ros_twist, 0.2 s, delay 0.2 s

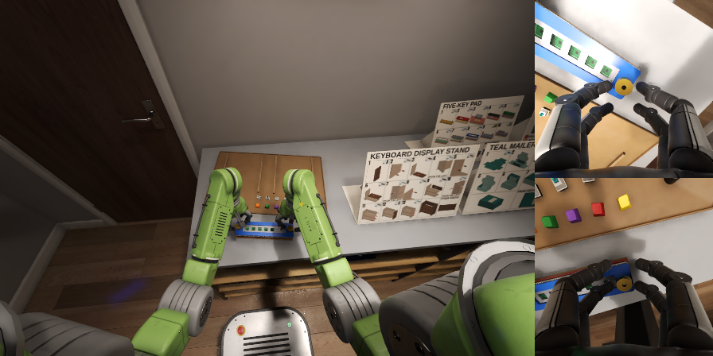R 434 -129 59, 0 0 -100, -36 -93 0, 31, tips 18 -24 146, 18 24 147, -18 23 146, -18 -23 146. L 461 76 55, 0 0 -100, -38 92 0, 32, tips 19 24 146, 18 -24 146, -18 -23 146, -18 23 146. Base. Head -6 52. Camera 107 -7 771, 61 -6 -79, -10 -100 0

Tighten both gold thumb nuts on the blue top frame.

right_twist: {linear: {x: -0.008, y: 0.033, z: -0.015}, angular: {x: -0.01, y: 0.01, z: 1.97}}
right_gripper: {position: 0.031}
right_thumb: {thumb_x: 0.000, thumb_y: 0.000, thumb_z: 0.000}
right_index: {index_x: 0.000, index_y: 0.000, index_z: 0.000}
right_middle: {middle_x: 0.000, middle_y: 0.000, middle_z: 0.000}
right_ring: {ring_x: 0.000, ring_y: 0.000, ring_z: 0.000}
left_twist: {linear: {x: 0.000, y: 0.000, z: 0.000}, angular: {x: 0.00, y: 0.00, z: 0.00}}
left_gripper: {position: 0.032}
left_thumb: {thumb_x: 0.000, thumb_y: 0.000, thumb_z: 0.000}
left_index: {index_x: 0.000, index_y: 0.000, index_z: 0.000}
left_middle: {middle_x: 0.000, middle_y: 0.000, middle_z: 0.000}
left_ring: {ring_x: 0.000, ring_y: 0.000, ring_z: 0.000}
cmd_vel: {linear: {x: 0.000, y: 0.000}, angular: {z: 0.00}}
head: {pan: 0.00, tilt: 0.00}
